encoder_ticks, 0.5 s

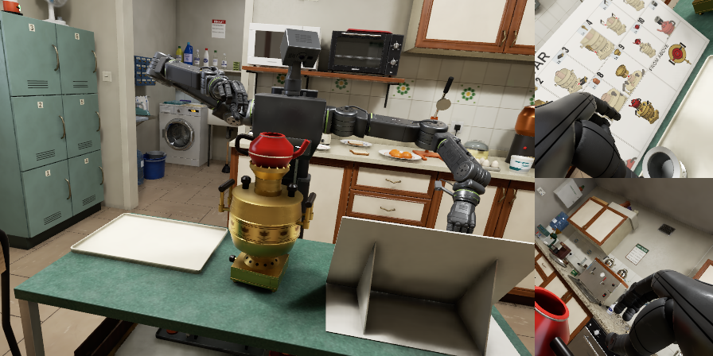R joints 133 52 -121 119 31 -24 86, 563 -87 449, 58 38 -72, 60 41 69, 22, tips 12 22 104, 20 57 105, 5 57 105, -8 34 55, -18 32 50. L joints 74 87 -89 85 114 -43 -39, 483 501 146, 2 -2 -100, -91 40 -3, 60, tips 12 10 103, 12 -89 104, 5 -36 62, -8 -34 55, -18 -33 50. Torso joints 703. Base. Camera 1371 96 532, -95 -12 -29, -15 99 8
3563,2640,672,3398,2402,1775,3032,22,12,22,104,20,57,105,5,57,105,-8,34,55,-18,32,50,2894,3040,1040,3019,3351,1562,1609,60,12,10,103,12,-89,104,5,-36,62,-8,-34,55,-18,-33,50,703,0,0,2048

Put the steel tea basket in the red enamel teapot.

3586,2671,620,3368,2427,1913,2975,22,12,22,104,20,57,105,5,57,105,-8,34,54,-18,33,50,2857,3017,1024,2981,3368,1596,1578,60,12,10,103,13,-89,104,5,-36,62,-8,-34,55,-17,-33,49,703,0,0,2048
